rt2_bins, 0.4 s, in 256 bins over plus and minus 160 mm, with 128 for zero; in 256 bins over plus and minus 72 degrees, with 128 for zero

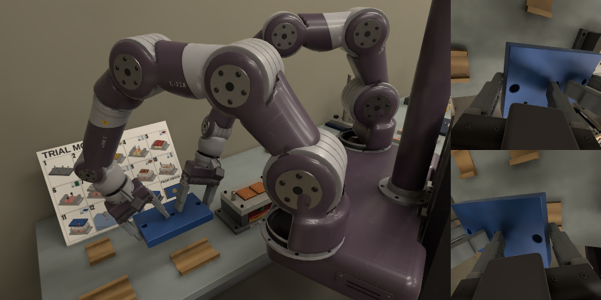R 410 83 152, 15 38 -91, -34 -85 -41, 73. L 454 194 151, -15 -38 -91, -34 -85 41, 73. Base. Camera -69 554 644, 54 -72 -44, -81 -58 -5

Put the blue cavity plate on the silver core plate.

0 128 128 128 128 128 128 61 128 128 128 128 128 128 61 124 114 128
